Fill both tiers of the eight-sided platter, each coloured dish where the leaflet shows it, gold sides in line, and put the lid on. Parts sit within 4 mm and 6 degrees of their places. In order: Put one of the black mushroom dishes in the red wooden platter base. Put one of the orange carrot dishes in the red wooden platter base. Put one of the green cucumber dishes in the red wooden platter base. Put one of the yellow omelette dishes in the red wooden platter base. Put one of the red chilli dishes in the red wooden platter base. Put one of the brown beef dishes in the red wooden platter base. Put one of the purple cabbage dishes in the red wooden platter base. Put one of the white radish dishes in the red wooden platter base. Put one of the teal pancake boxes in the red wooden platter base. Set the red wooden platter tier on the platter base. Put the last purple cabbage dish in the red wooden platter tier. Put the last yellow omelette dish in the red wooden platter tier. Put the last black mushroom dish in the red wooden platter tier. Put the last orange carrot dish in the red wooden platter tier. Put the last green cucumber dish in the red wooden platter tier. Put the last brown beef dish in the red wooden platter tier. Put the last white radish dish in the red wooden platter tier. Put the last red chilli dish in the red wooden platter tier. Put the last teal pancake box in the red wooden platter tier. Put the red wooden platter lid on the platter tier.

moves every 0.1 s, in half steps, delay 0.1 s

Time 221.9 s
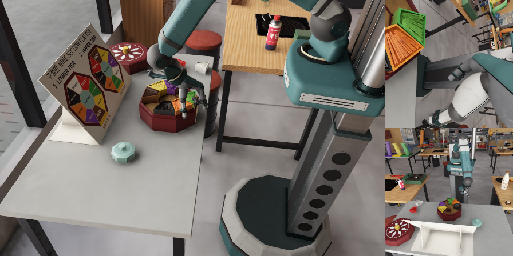C542 R505665456517593466578509562051t515502625i515592626m506543574e533544462

B500500490
R500500500 B500500476
B500500459
R500500503 B500500444
B500500434
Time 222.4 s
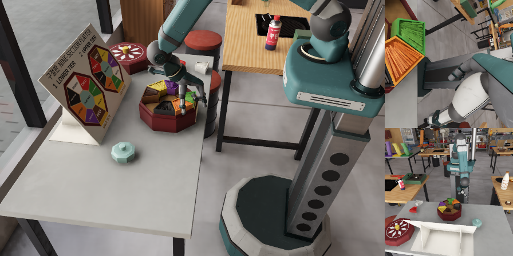C542 R504665462515593465582509557051t515502625i515592626m506543574e532544468

R500500503 B500500431
R500500503 B500500432
B500500438
B500500448
B500500463
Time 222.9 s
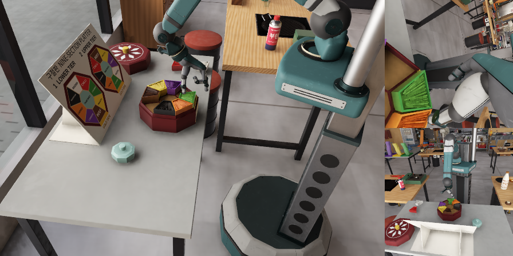C542 R506665490506592462593509536051t515502625i515592626m506543574e534544489

R500500497 B500500480
B502500490
R498500496 B507500487
R498500499 B514500473
B521499458
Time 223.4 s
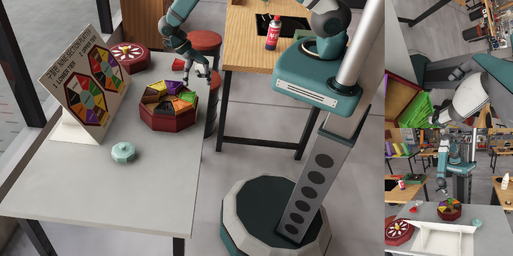C542 R507665500502593462596509528051t515502625i515592626m506543574e535544496

R501500506 B527499445
B531498436
B534498429
B536497425
B537497424
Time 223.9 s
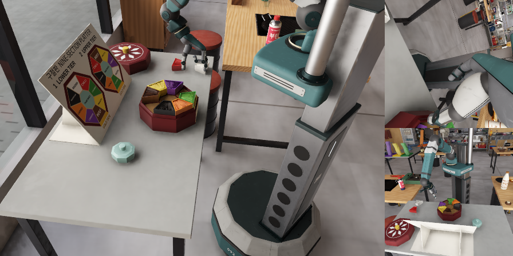C542 R505665531495593462599509507051t515502625i515592626m506543574e531544522

B536497426
R502500501 B534498433
B530498441
B524499450
R500500497 B518499462
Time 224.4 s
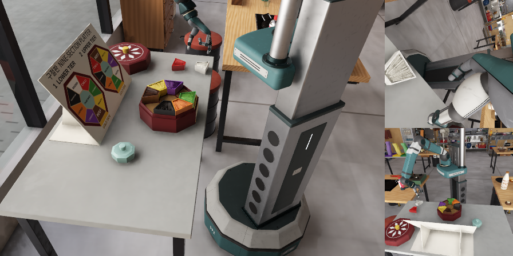C542 R510665571485592465598509482051t515502625i515592626m506543574e533544554

B512499477
B505500491
R498498496
hold
hold
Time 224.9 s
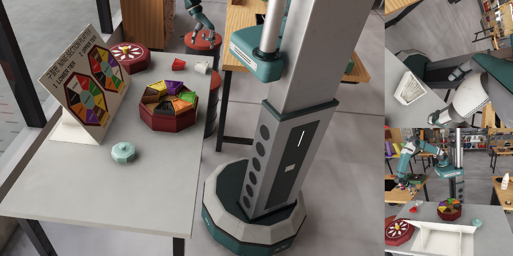C542 R514665582483592466596509474051t515502625i515592626m506543574e535544564

hold
R502530504
R505562507500502500500
R505588507
R502598504
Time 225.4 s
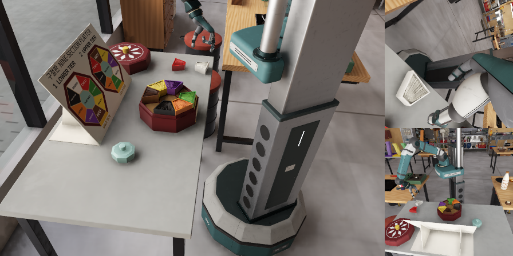C542 R514671582483592466596508474051t515502625i515592626m506543574e534549566

R500586500
R500564500
R500542500
R501526498
R501512498
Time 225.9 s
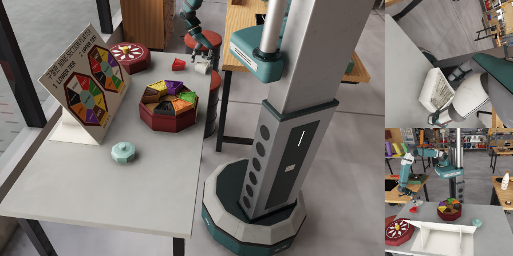C542 R514690583483592466596508474051t515502625i515592626m506543574e529564571

R500504500
hold
Rt500505500i500496500
Rt500511500i500490500
Ri500490500
Rt500510500i500490500
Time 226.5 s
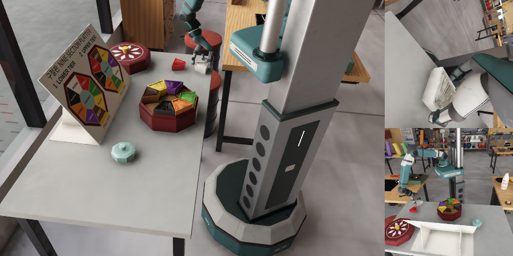C542 R514692582482592466596509474045t515506625i515588626m506543574e529565571

Rt500498500i500501500
Rt501502500i501498500m500500498
Rt501503500i501497500m500500497
Rt500506500i500494500m500500497
Rt500506499i500494499m500500497
Ri500494499m500500497
Rt500506499i500494499m500500497
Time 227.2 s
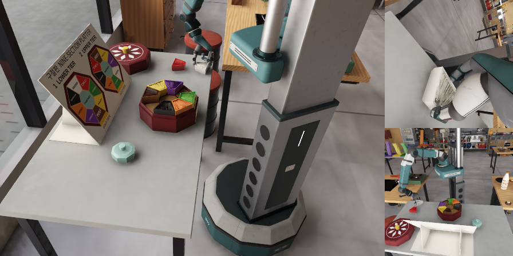C542 R514692582482592466596509474037t515511624i515582625m506544570e529565571

R500498497m500500497
R490484487500494500500m500500497
R475468470499488502500
R455446438497476500500
R438428407497464500500m500501498
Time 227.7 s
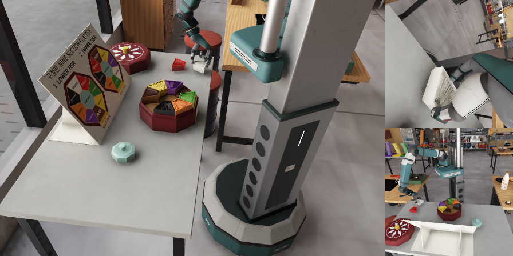C542 R511688578484592465597509480037t515511624i515582625m506544566e528562568

R434416381496456502500
R439414367496452502500
R449418362496452499500
R458426364494452498500
R470446361494452498500
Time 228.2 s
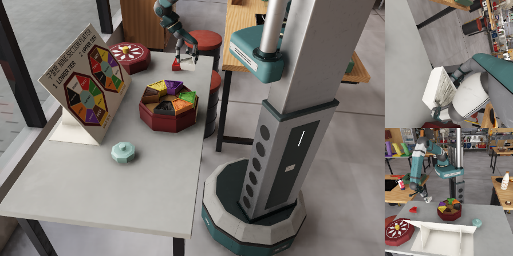C542 R495667544499591459598509519037t515511624i515582625m506545564e520546541

R481468360494452501500
R492494369494454501500
R501512383494458498500
R505518417496470499500
R506516451497482500500
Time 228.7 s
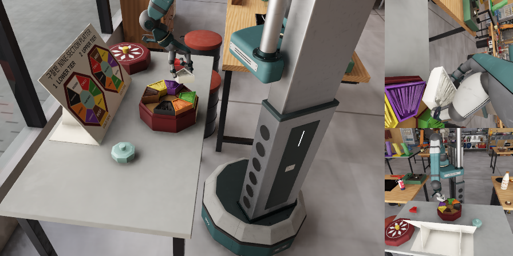C542 R493663509517590459582510556037t515511624i515582625m506545564e518541514

R504508483497492500500
R501502498
hold
hold
R502510501
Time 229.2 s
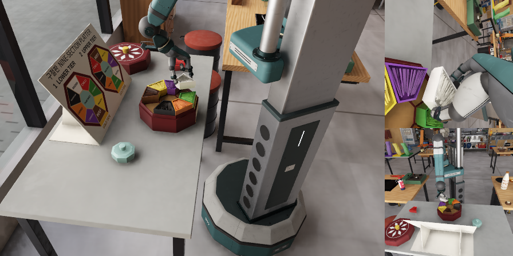C542 R494664505519589460579511561037t515511624i515582625m506545564e517542509

R502520501
R502526501
R500528500
R502530501
R502530501
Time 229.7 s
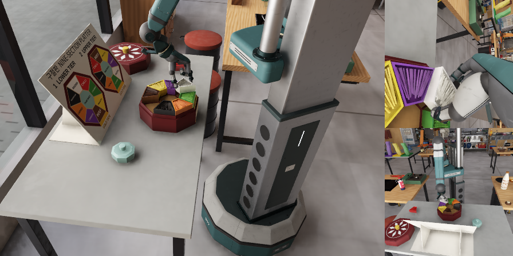C542 R494670505519589459579511561037t515511624i515582625m506545564e515546509

R500526500
R500520500t499505500i501495500
R501512498t500502500i500498500
Rt500499500i500501500
Rt501497500i500504500
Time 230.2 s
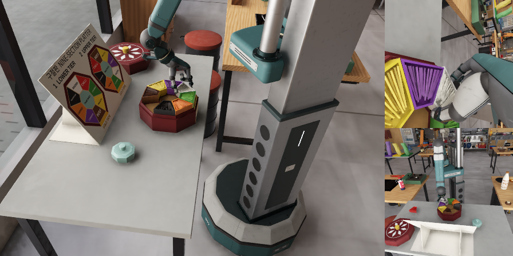C542 R494676505519589459579511561038t515510624i515582625m506545564e512550509

Rt501495500i500506500
Rt500495500i500506500m500499504
Ri500503500m500500506
Rt500499500m500500506
Rm500500506
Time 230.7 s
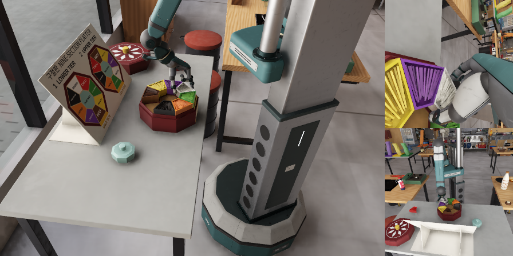C542 R494676505519589459579511561047t515505624i515589625m506544569e512550509

hold
Rm500500503
hold
Rm500500501
R500498500
R499486502
R497474508500502500500
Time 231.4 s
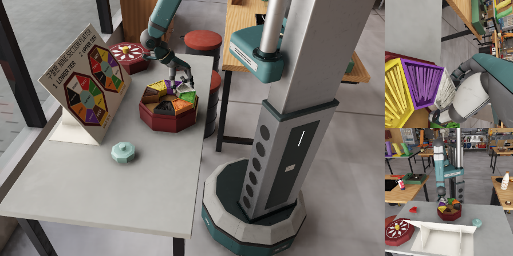C542 R494676505519589459579511561046t515505624i515589625m506544574e512550509

R487466533502512501500
R473466563503522502500t500496500i500504500
R463476601505534507500
R461488630507542508500
R466496649508548506500
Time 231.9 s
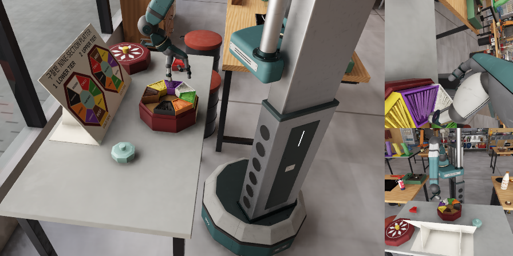C542 R489668517511591459587512548050t515502624i515591625m506544574e514546519

R475504654508548506500
R488518659511548506500
R501532662511548506500
R514546659511548506500
R521552647510544503500
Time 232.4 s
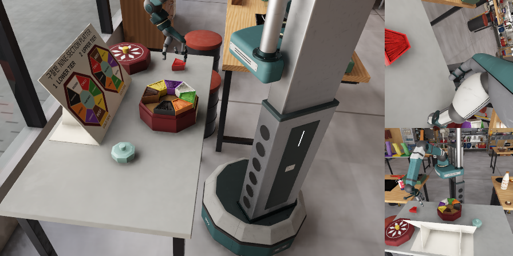C542 R483671559489593465599515508052t515501624i515592625m506544574e517553546

R521548609508532503500
R518540568506520502500
R508524529504510501500
hold
hold
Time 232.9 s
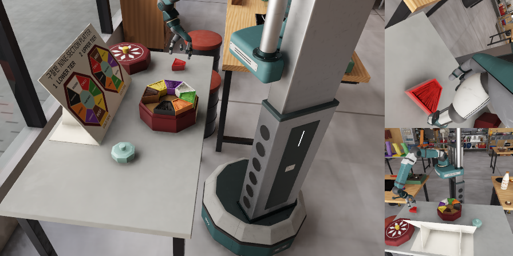C542 R487682586479594474597517483052t515501624i515592625m506544574e522565562

hold
hold
hold
R501518498
R503538500500502500500
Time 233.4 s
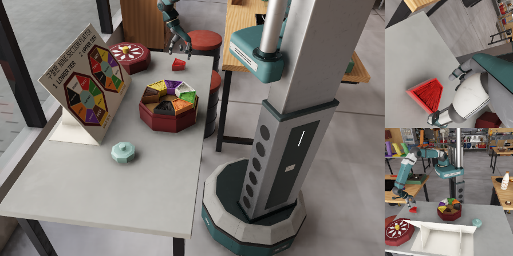C542 R487682585479594475597517483052t515501624i515592625m506544574e521565562

R503546500
R503542500
R501532498
R500522500502500501500
R500512500
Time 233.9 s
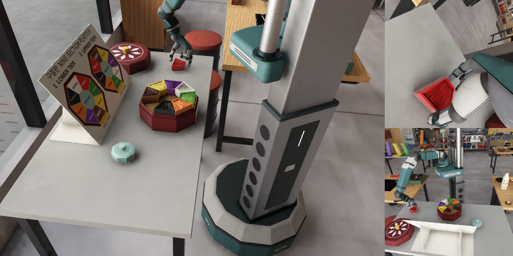C542 R487692585479595475597517483052t515501624i515592625m506544574e520573563

R501504498
hold
Rt500507500i501493500
Rt500513500i501487500
Rt500513500i500487500
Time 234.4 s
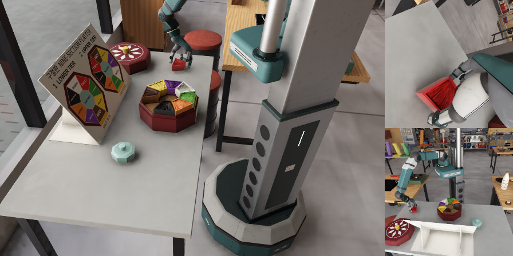C542 R488693585479595475597517483050t515502624i515591625m506544574e520573563

Rt500501500i500498500
Rt500503500i500496500m500500499
Rt500505500i501494500m500500497
Rt500507500i500493500
Rt500507500i500493500m500500497
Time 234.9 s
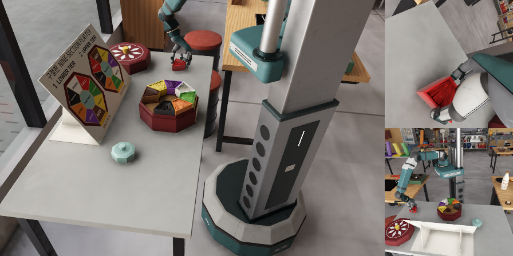C542 R488693585479595475597517483038t515510624i515583625m506544573e520573563

Rm500500497
Rm500500497
Rm500500497
R498498499
R490484487500496500500m500500497
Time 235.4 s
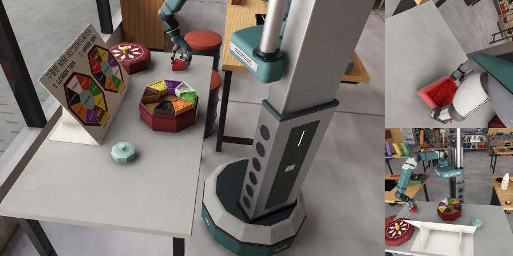C542 R487693585479595475597517483038t515510625i515582625m506544568e520573563

R478464470500492500500
R457438435500482500500
R442418403500474500500
R432408374500468500500
R433410357500464500500
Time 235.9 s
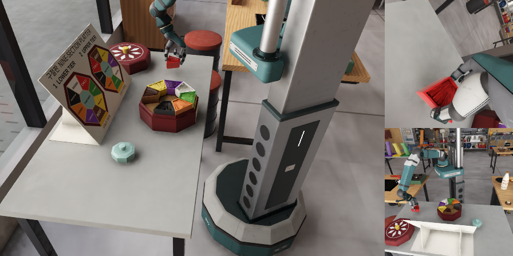C542 R479682572482595474598517494038t515510625i515582626m506544565e516564553

R443416347500462500500
R452426342498460499500
R466454340498460499500
R476482340500462500500
R489496338500462500500
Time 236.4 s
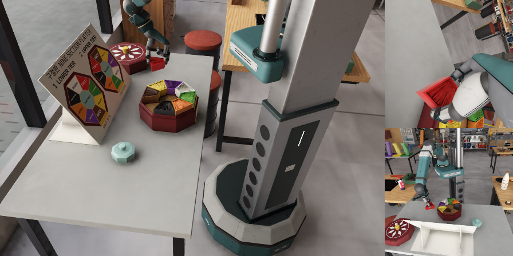C542 R465662530492595470594517528038t515510625i515582626m506544565e512551525

R499500341500462500500
R509508357500464500500
R514516376500470500500
R513518416500478500500
R510516452497486500500
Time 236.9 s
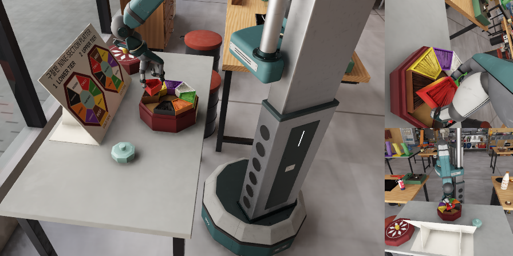C542 R466664487502595470580516558038t515510625i515582626m506544565e513553497

R505510484
R501504498
hold
hold
R498502503
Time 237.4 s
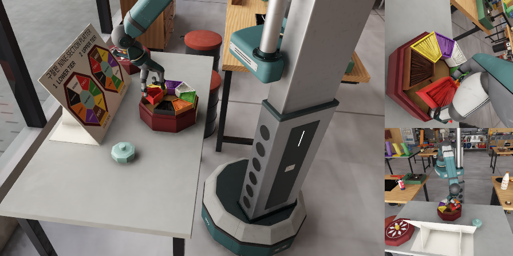C542 R467666483504595469577517562038t515510625i515582626m506544565e513554495

R496506502501502498500
R496510502
R499512502
R500518500
R502526501
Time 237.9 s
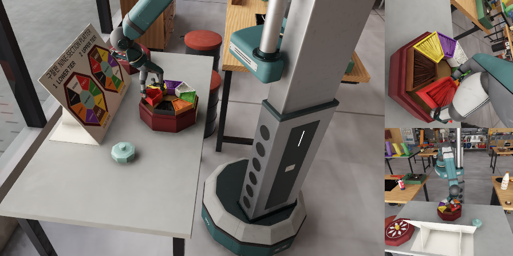C542 R467668483504595470578516561038t515510625i515582626m506544565e511557495

R500530500
R500530500
R500526500
R500520500t499505500i501495500m500501499
R500512500t500502500i501498500m500500499
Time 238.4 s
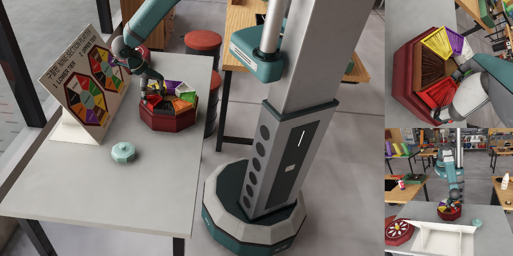C542 R467675483504595470578516561038t515510625i515582626m506544565e509561495

Rt500499500i500501500m500499500
Rt501497500i500503500m500499501
Rt500495500i499505500
Rt501494500i500507500m500500504
Rt500496500i500505500m500500506
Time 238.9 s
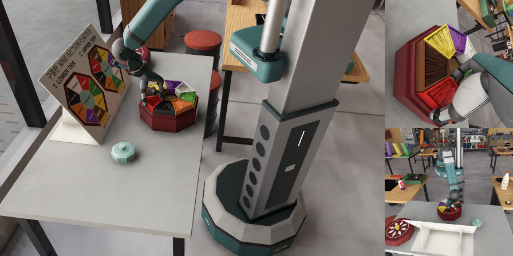C542 R466677483504595470578516561044t515506625i515586626m506543566e509562495

Rm500500506
Rm500500505
hold
hold
R502482501
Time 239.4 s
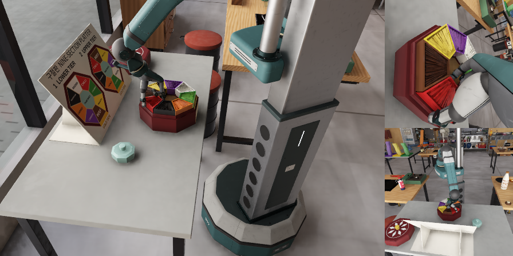C542 R467677483504595470578516561048t515503625i515590626m506543573e509562495

R502462501500498500500m500500501
R498442499496494502500
R495432493492488504500
R488432486485476509500
R483442479478464515500t500505500i500495500
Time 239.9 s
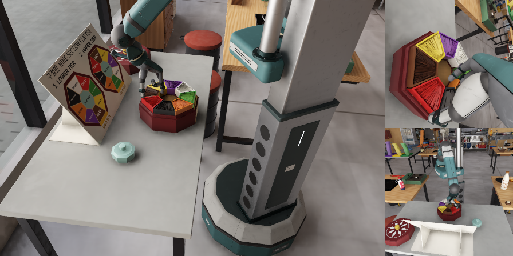C542 R466664482504594466573521565048t515503625i515590626m506543574e512554495

R478466470471450520500t500511500i500489500
R473488463470438525500t500511500i500489500
R468498457469428529500t500510500i500489500
R466500453472422532500t500507500i500495500
R469500449475420534500t500502500i500496500
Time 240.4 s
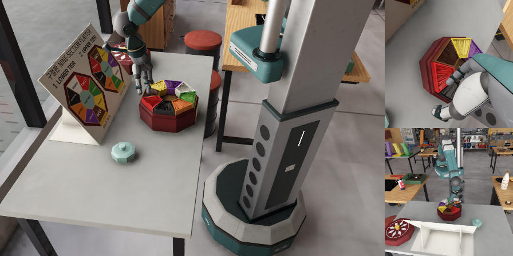C542 R459658472510583446524551583030t515515625i515577626m506543574e518544495

R468500447480418538500t500502500
R471500444484416539500i500496499
R471500441490416538500t501506499i501493499m500500497
R472498439496416540500t500501500i500501500m500501500
R475498439499416543500i500502500
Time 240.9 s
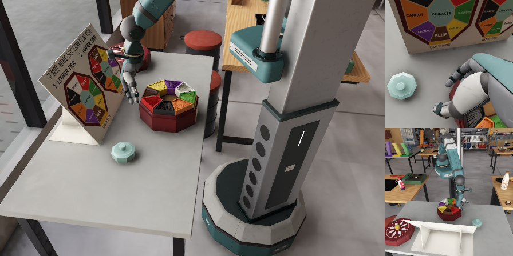C542 R452658457525581448447557563022t515520624i516571625m506543573e521542491

R477502439502416545500m500500502
R480508435507420546500i500501500
R484530436509424546500
R487550439512428546500
R491562447513440541500
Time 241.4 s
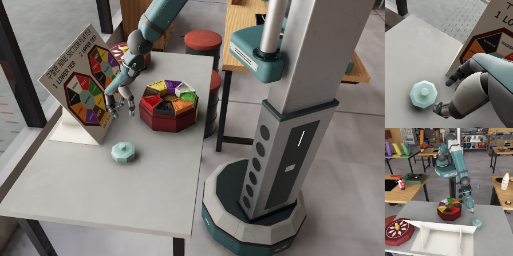C542 R446663441519595475402520500025t515519625i515574625m506543575e521546483

R494564457511454534500
R497558469507470523500
R499546482504482514500
R499526492
R501510498500498503500
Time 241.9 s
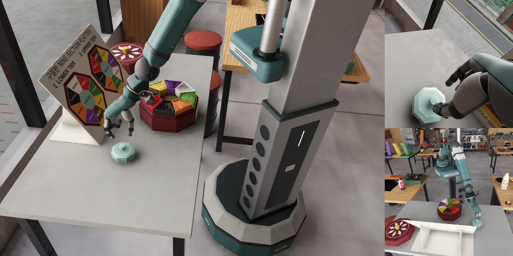C542 R444676434506599485403502475025t515519625i515574625m506543575e518555479

hold
hold
R500518500
R500536497
R501544498
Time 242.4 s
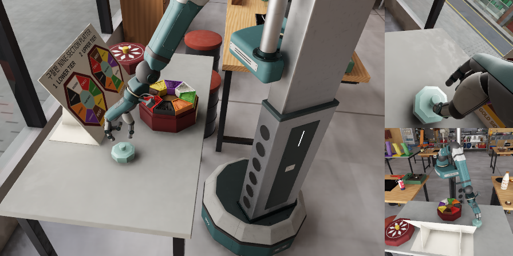C542 R444679434506599484403502475025t515519625i515574625m506543575e517557478

R500540500
R502532501
R500524500
R500512500
hold
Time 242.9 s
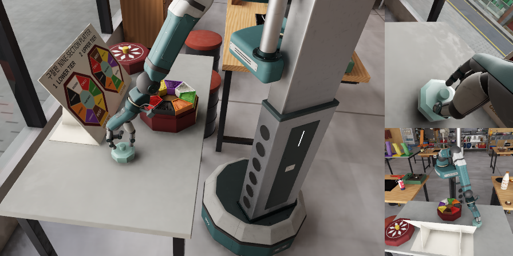C542 R444688434506599484403502475025t515519625i515574625m506543575e515565477

hold
R500498500t500506500i500496500
hold
Rt500506500i500496500
Rt500505500i500496500
Rt500505500i500496500
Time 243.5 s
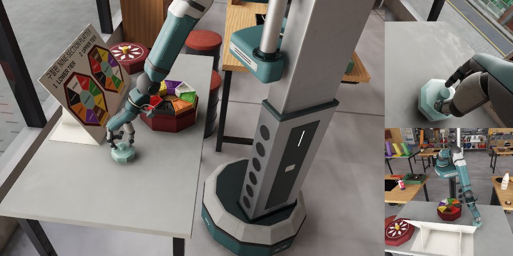C542 R444688434506599484403502475018t515524625i515571625m506543575e515565477

Rt500505500i500496500
Rt500505500i500496500
Rt500505500i500496500
Rt500500499i500495500
Rt500501500i500499500
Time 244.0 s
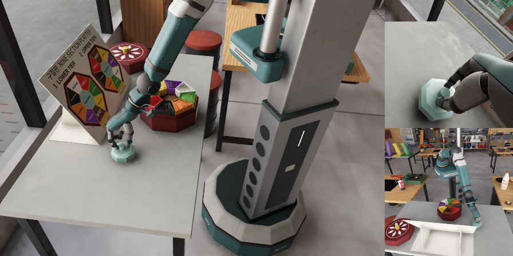C542 R444688434506599484403502475009t515531625i516565625m506543575e515565477

Rt500506499i500496499m500500499
Rt501511498i501493498m500500497
Rt501513496i501491497
Rt501511496m500500497
Rt501512497i502489497m500500497
Rm500500497
Rm500500497
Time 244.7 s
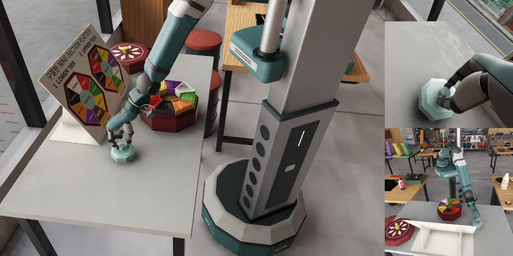C542 R444688434506599484403502475006t515533624i516564625m507544571e515565477

hold
Ri501489497m500500497
R501500498504496501500
R500500497510486503500m500500497
R500500497515480504500
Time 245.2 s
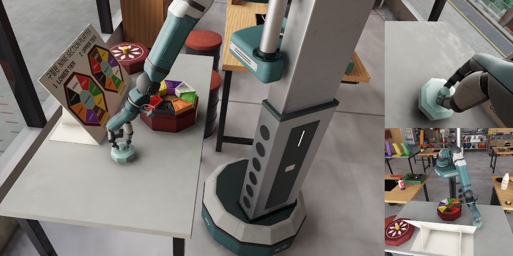C542 R444688434506599486404502473006t515533625i516564625m507544566e515565477

R501502496516476505500m500501497
R502494497512482504500
R501478498
R502454504502498501500
R504430514
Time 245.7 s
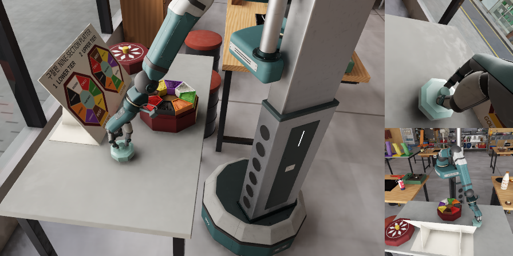C542 R444683434504600496409502460007t516533625i516564625m507545563e516562477

R515416542500506500500
R532410585500512500500
R551412620500516500500
R563416639501520498500
R573436643501522498500
